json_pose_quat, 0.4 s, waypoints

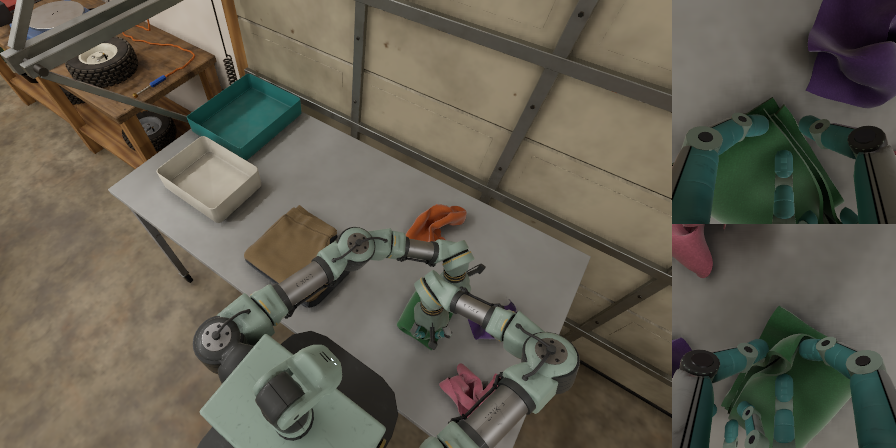R 451 -117 870, 1 -17 -99, 0 99 -17, 33, tips 0 -25 147, 21 12 146, -21 12 146. L 575 -133 857, -1 -24 -97, 0 -97 24, 33, tips 0 24 147, 21 -12 147, -21 -12 147. Base. Camera 1 -114 1959, 45 33 -83, 59 -81 0
{"right": {"position": [0.451, -0.117, 0.870], "rotation": [0.005, 0.001, 0.996, -0.086], "gripper": 0.033, "thumb": [0.000, -0.025, 0.147], "index": [0.021, 0.012, 0.146], "middle": [-0.021, 0.012, 0.146]}, "left": {"position": [0.575, -0.133, 0.857], "rotation": [0.122, 0.993, -0.002, -0.003], "gripper": 0.033, "thumb": [0.000, 0.024, 0.147], "index": [0.021, -0.012, 0.147], "middle": [-0.021, -0.012, 0.147]}, "base": [0.000, 0.000, 0.000]}

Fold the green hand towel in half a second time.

{"right": {"position": [0.451, -0.117, 0.871], "gripper": 0.034, "index": [0.021, 0.013, 0.146], "middle": [-0.021, 0.013, 0.147]}, "left": {"position": [0.575, -0.132, 0.852], "rotation": [0.122, 0.992, -0.002, -0.003], "gripper": 0.032, "thumb": [0.000, 0.025, 0.147], "middle": [-0.021, -0.013, 0.147]}}
